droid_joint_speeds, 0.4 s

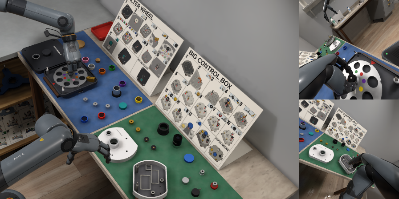R joints 73 121 -59 120 -77 60 -156, 465 -317 1073, 0 0 -100, 100 0 0, 96, tips 17 -13 122, 29 106 123, 6 107 125, -18 107 121. L joints 94 86 -98 99 142 -61 -73, 539 275 921, 0 0 -100, -5 100 0, 11, tips 17 -28 123, 25 -64 125, 6 -45 64, -14 -42 57. Torso joints 574. Base. Camera 291 -1117 2180, 30 64 -71, 93 -35 8

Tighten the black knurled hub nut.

[0.00, 0.00, 0.00, 0.00, 0.00, 0.00, 0.00, 0.00, 0.000, 0.000, 0.000, 0.000, 0.000, 0.000, 0.000, 0.000, 0.000, 0.000, 0.000, 0.000, -0.07, -0.46, 0.14, -0.52, 0.04, -0.88, -1.07, 1.00, 0.000, 0.000, 0.000, 0.000, 0.000, 0.000, 0.000, 0.000, 0.000, 0.000, 0.000, 0.000, -0.001, 0.000, 0.000, 0.000]
